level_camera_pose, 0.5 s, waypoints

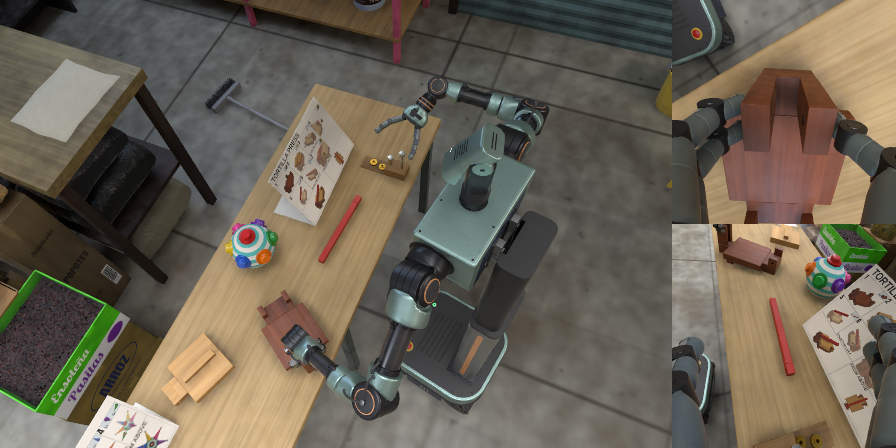R 43 1496 1083, -67 47 -58, -73 -27 62, 126, tips 0 -75 146, 12 74 147, -12 74 147. L -281 1733 397, 1 100 1, -83 2 -56, 59, tips 0 41 145, 12 -35 147, -12 -35 147. Base. Camera 1845, -10 88 46, 99 11 0
R511874521433547442427473562126t500500500i500500500m500500500 L430933349501600501417502444059t500500500i500500500m500500500 B500500500

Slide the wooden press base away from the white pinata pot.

L430933349501600500417501444080t500511500i500487500m500487500
